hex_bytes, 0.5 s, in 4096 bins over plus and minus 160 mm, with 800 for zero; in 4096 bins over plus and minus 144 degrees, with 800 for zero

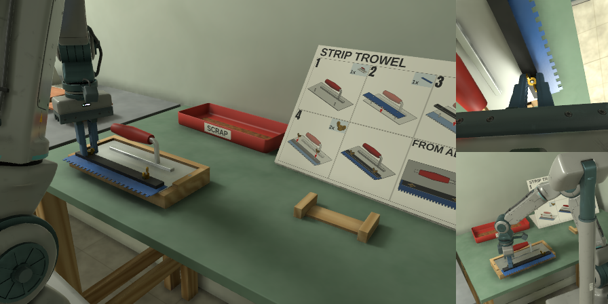R -303 338 785, 0 100 0, -79 -1 -61, 12. Base. Camera 396, 1 40 92, 100 -1 0

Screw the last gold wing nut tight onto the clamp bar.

8067FC8027FF7FFB93EF6800800800
